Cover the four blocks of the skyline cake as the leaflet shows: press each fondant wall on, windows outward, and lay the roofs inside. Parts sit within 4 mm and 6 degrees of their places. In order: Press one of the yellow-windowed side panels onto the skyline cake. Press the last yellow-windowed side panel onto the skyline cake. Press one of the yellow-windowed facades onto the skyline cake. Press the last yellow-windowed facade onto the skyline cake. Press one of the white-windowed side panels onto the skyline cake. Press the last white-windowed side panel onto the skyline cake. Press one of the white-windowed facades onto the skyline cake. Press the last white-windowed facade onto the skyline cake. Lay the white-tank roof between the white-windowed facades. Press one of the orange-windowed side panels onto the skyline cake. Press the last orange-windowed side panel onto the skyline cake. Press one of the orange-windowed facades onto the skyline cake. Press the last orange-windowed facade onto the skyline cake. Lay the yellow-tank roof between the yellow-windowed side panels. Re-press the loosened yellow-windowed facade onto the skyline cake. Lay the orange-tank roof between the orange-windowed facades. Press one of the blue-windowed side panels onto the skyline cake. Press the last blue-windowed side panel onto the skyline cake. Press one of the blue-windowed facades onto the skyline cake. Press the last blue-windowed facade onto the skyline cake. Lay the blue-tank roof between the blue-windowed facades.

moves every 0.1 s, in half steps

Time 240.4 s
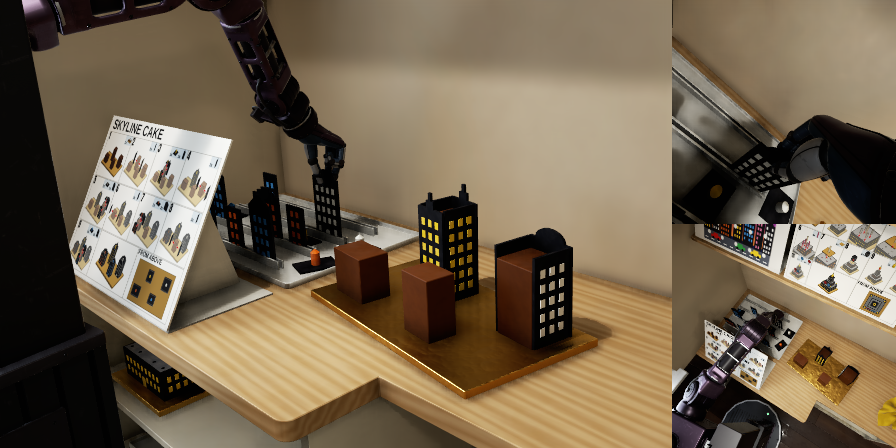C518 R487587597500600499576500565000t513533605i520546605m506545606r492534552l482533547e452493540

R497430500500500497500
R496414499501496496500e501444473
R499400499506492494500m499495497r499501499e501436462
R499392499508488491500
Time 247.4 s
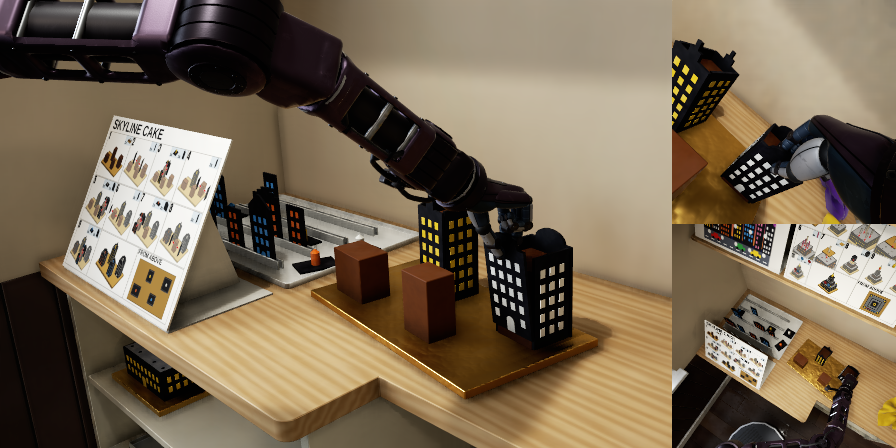C518 R546583476522597512579475557000t513533605i520546605m505545605r491534550l482534545e476509422

R510506508
R504510506
R501510503
R497510501
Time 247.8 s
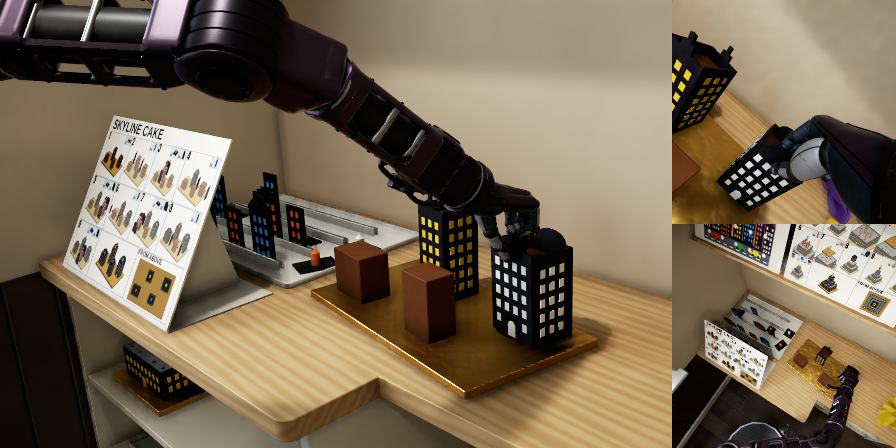C518 R548585477522597513578475557000t513533605i520546606m505545605r491534550l482534545e476511425

hold
hold
hold
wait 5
R497500503
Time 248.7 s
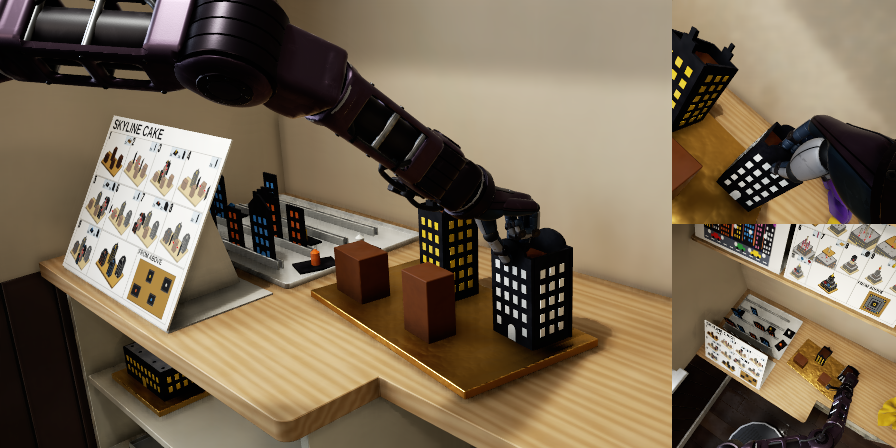C518 R548586477522597513578475557000t513533605i520546606m505545605r491534550l482534545e476512425

R499500504
R501500504
hold
R499498502
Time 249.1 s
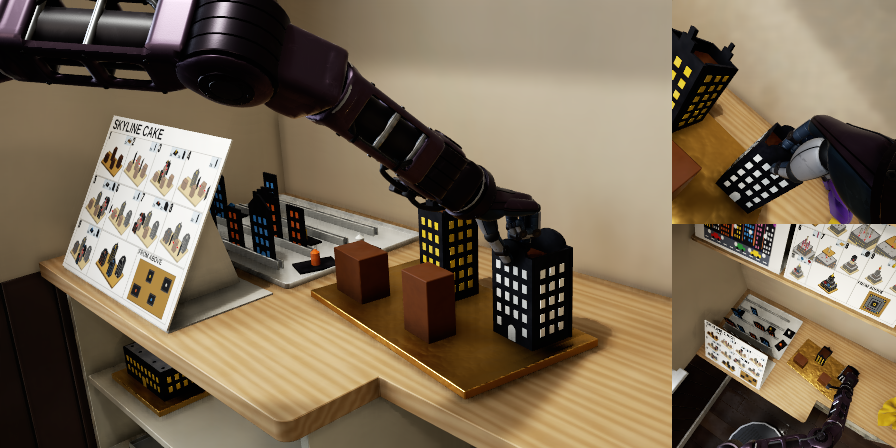C518 R548586477522597513578475557001t513532605i520546605m505545605r491534550l482534545e476512426

R501498503
R501498504
R501498504
hold
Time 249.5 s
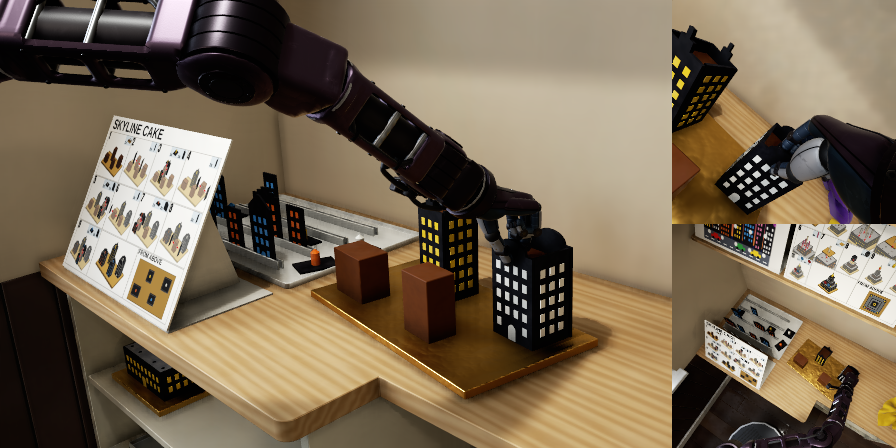C518 R548586478522597513578475557001t513531606i519545605m505544605r491534550l482534545e477512427

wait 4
Rt499505499i500499500m500499500
R497498501t500501500i500501500m500500501
Rt500498500i500502500m500502500
Rt500496500i500505500m500504500
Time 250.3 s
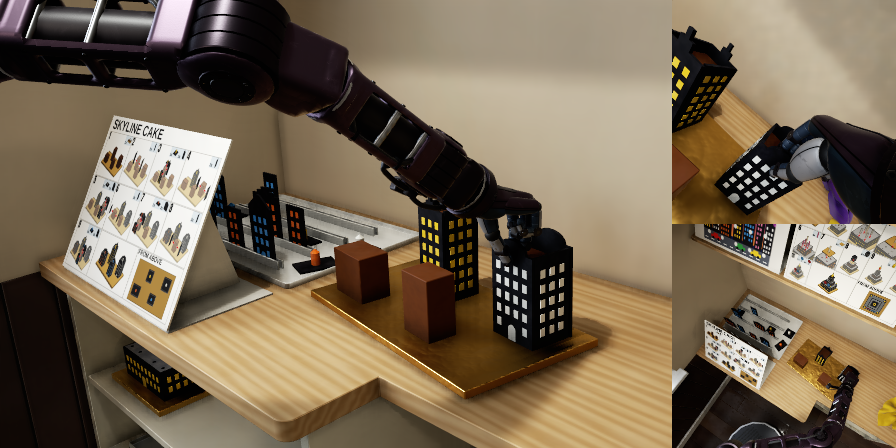C518 R548586478522597513578475557004t513529606i519547605m505545605r491534550l482534545e477512427

Rt500494499i500506500m500506499r500500501l500500501
Rt500496498i500503500r500499502l500500502
Rt500500499i500501500m500504500r500498503l500500502
Rt500499499i500503500m500505500l500500502
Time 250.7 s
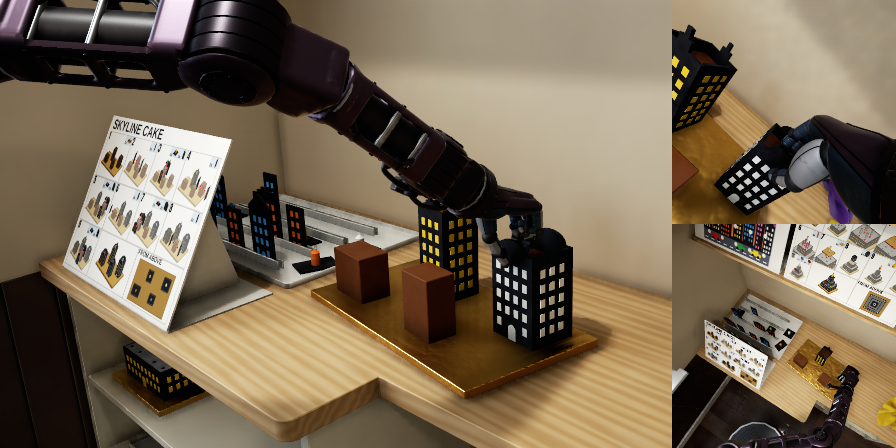C518 R549586478522597513578475557013t513525605i519551605m505551605r491533552l482534547e477512427

Rt500499500r500500502
Rl500500501
Rl500500501
Rt500497500i500504500m500504501r500500501
Rt500497500
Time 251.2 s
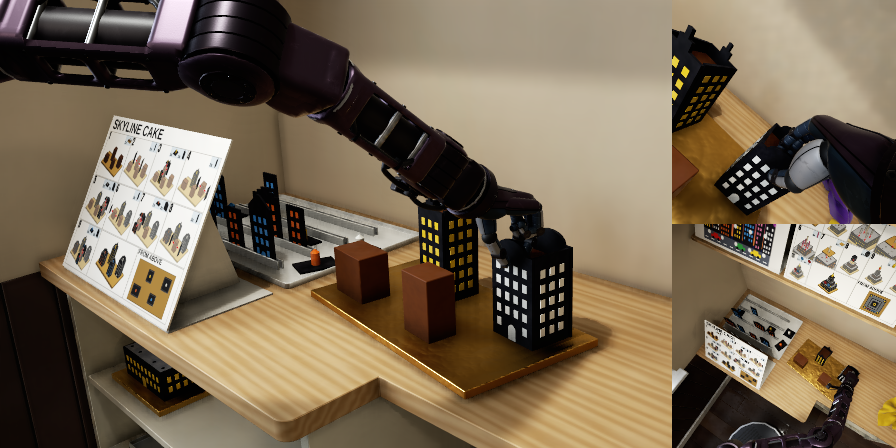C518 R549586478522597513578475557018t512524604i519554605m505555605r491533554l482534549e477512427

Rr500501501
Rm500501500r500501501l501500501
hold
hold
Rl500499500
hold
Rl500499500
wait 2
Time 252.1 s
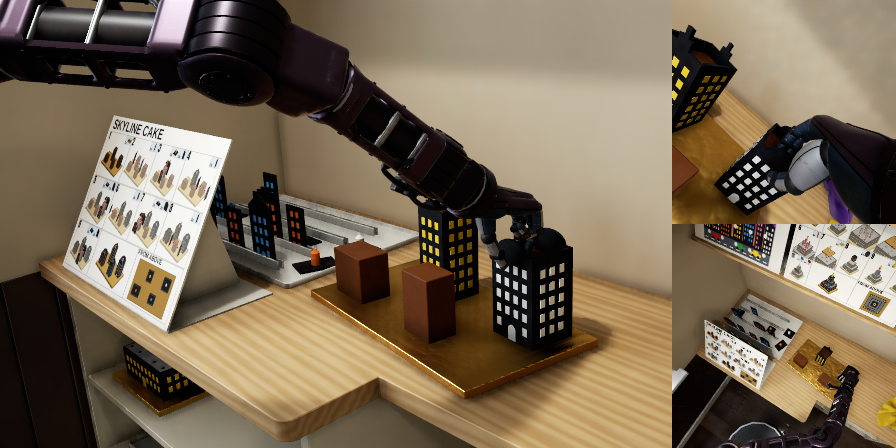C518 R549586478522597513578475557024t512521604i519557605m505558605r492534555l482533550e477512427

R496474501
R494450500t500495500i500505500m500505500
R496434499500498500500
R496434499499494502500
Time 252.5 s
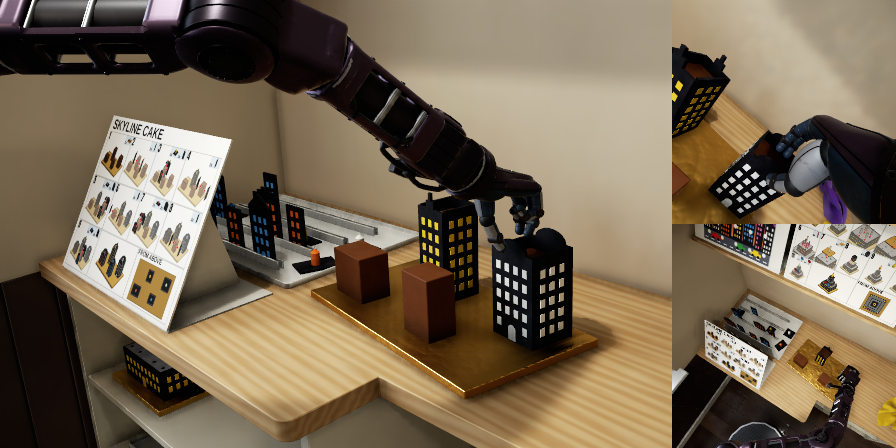C518 R548579477522597513578475557030t512518605i519561605m505561605r492534555l482533550e477505426

R499440504497488503500
R498450506497480503500
R492462512497476503500
R481472519496476505500
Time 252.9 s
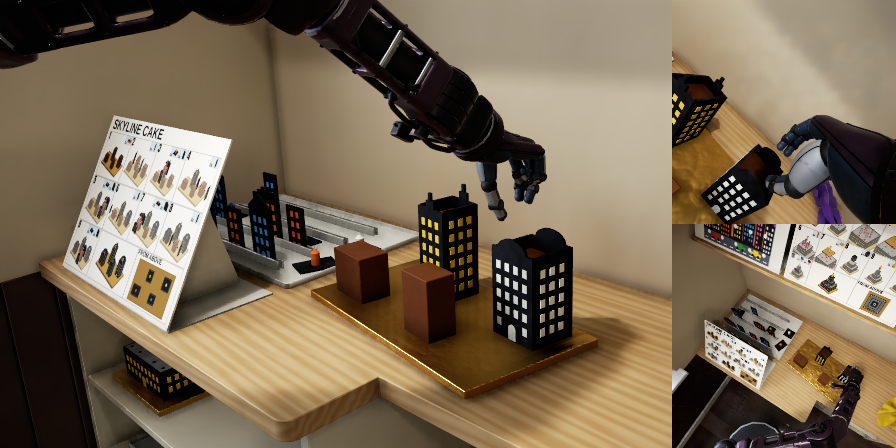C518 R548569478519597513572477566033t512517604i519562605m505563605r492534555l482533550e477493432

R463482538496474505500
R448490556495470507500
R434498572494464506500
R427500580492460506500
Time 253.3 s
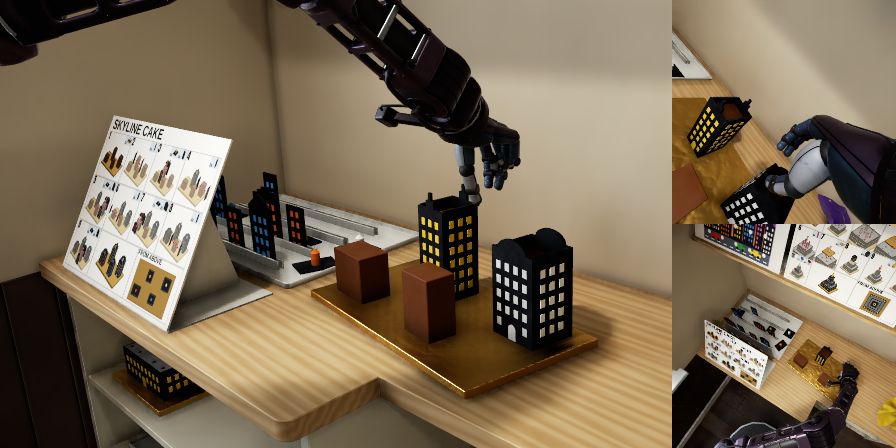C518 R540566487512598513558482579033t512517604i519562605m505563605r492534555l482533550e476488438

R421502587492458506500
R421502587492458506500
R420502584492460506500
R420502582492460506500e490488571
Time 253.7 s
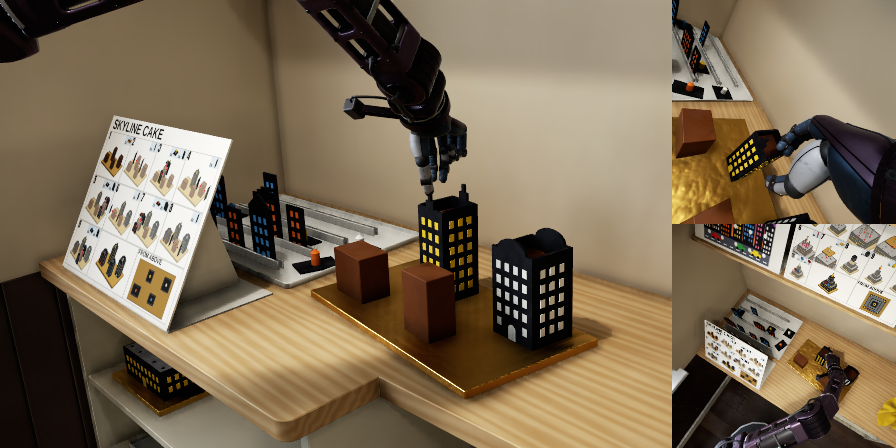C518 R525567503506599509535489593033t512517604i519562605m505563605r492534555l482533550e475484448

R420498582490458503500e485486579
R421496585490458503500e482490581
R423496581490462503500e480494574
R431498571493466502500e481498567
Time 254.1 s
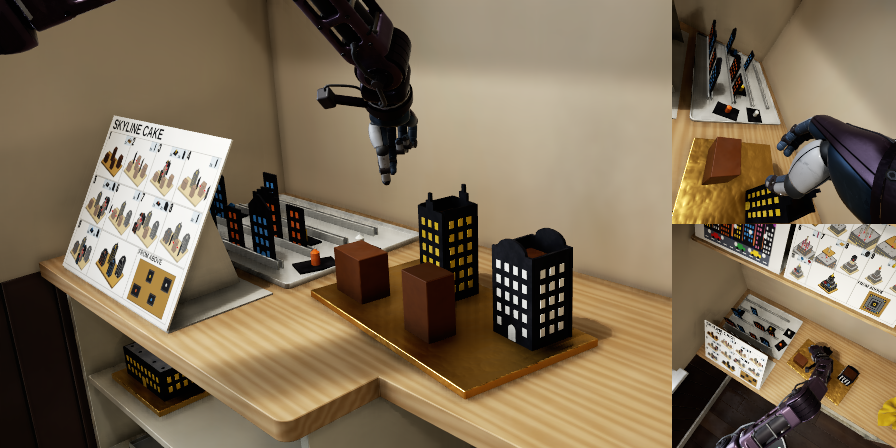C518 R511567519502600504509496600033t512517604i519562605m505563605r492534555l482533550e472481462

R438500561493468502500e479502565
R451500549496474501500e481504553
R470500530496484501500
R487500512
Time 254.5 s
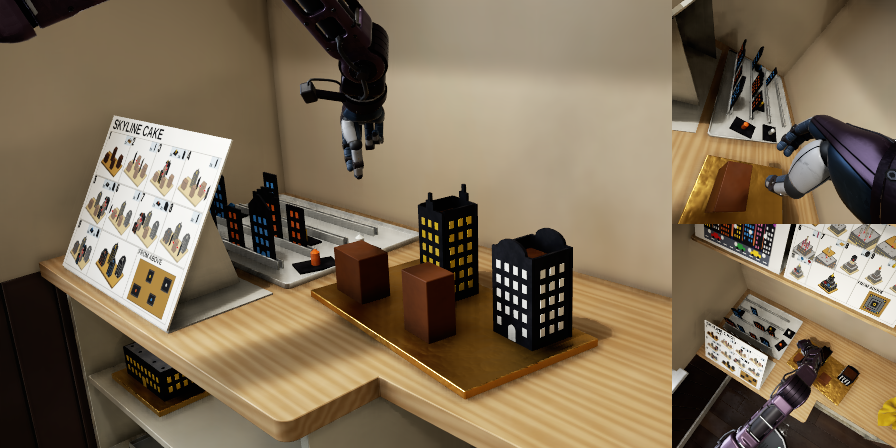C518 R502567528501600500491501600033t512517604i519562605m505563605r492534555l482533550e468481473

hold
hold
hold
hold
hold
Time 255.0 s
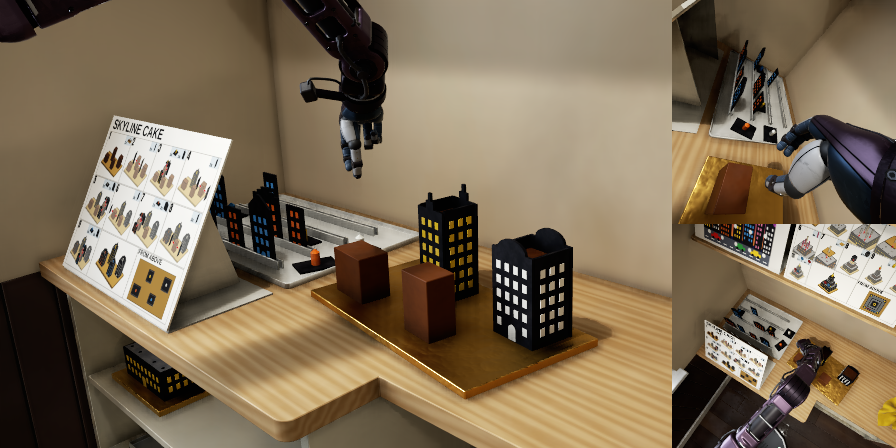C518 R502567529501600499491501600033t512517604i519562605m505563605r492534555l482533550e468481473

hold
hold
B500497503
B499489511
R500500500 B497478522
